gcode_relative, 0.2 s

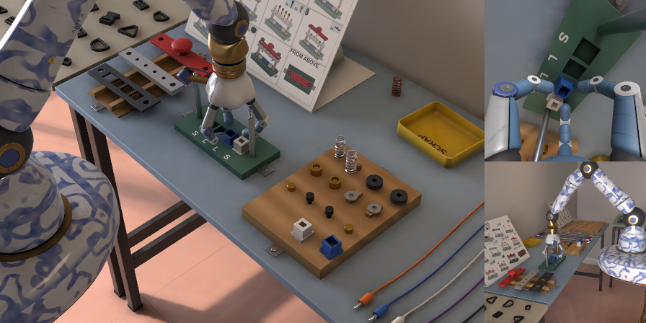R 504 14 32, -1 2 -100, 100 -1 -1, 39, tips 0 -27 132, 24 13 133, -24 14 133. Base. Camera -204 -871 988, 47 57 -67, 74 -67 -5

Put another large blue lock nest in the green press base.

G91 G1 X0.1 Y0.1 Z10.2 A0.0 B0.0 C0.0 S38.6
